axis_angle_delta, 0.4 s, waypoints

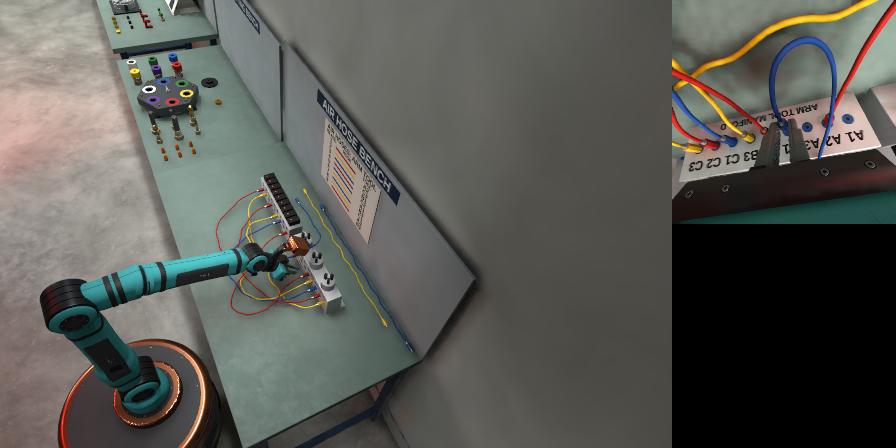R 719 -82 66, 65 -14 -74, 21 98 0, 13. Base. Camera 204 -811 1450, 45 45 -77, 78 -62 9

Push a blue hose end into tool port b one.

position: 0.9 -0.2 -0.6; rotation: -0.22 -0.98 -0.01 0.1; gripper: 0.0
base: 0.0 -0.1 0.0
